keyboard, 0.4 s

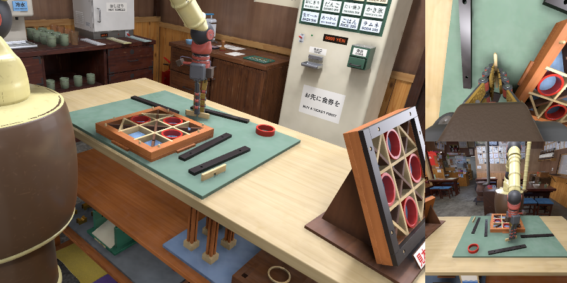R -16 457 1268, 1 100 0, -30 0 -96, 7. Base. Camera 507, 4 42 91, 100 -8 0

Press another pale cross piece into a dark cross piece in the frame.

> a14 r41 s33 q3 x7
